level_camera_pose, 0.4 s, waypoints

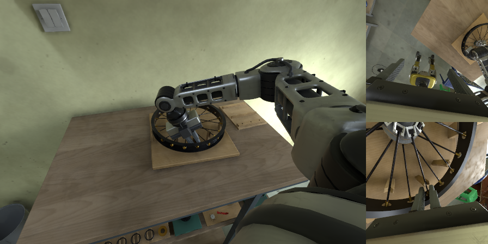R 46 431 412, 44 90 3, 89 -44 11, 12. L -266 -2 163, 0 100 0, 77 0 63, 110. Base. Head -39 39. Camera 508, 0 63 78, 100 0 0
R511608353544590503589456511012 L434500291500600500577500563110 B500500500 E500500

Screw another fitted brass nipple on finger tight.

R512608353467593487590535524000 E501500
